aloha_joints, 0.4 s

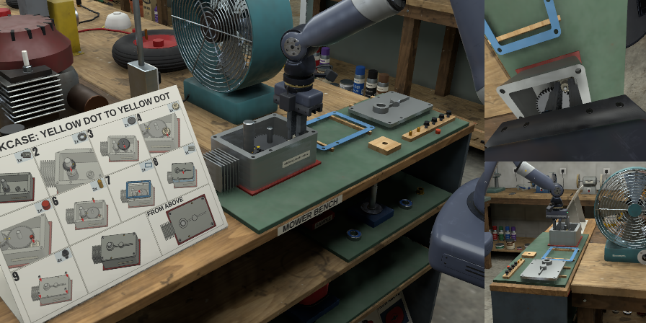R joints -3 41 83 0 56 105, 540 23 86, 0 -1 -100, -98 21 0, 14. Torso joints 528. Base. Camera -48 1046 653, 52 -71 -48, -81 -59 0
[-0.049, 0.709, 1.443, -0.006, 0.986, 1.837, 0.13, 0.528, 0.000, 0.000, 0.000]

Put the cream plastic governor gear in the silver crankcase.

[-0.049, 0.711, 1.442, -0.007, 0.985, 1.837, 0.27, 0.528, 0.000, 0.000, 0.000]
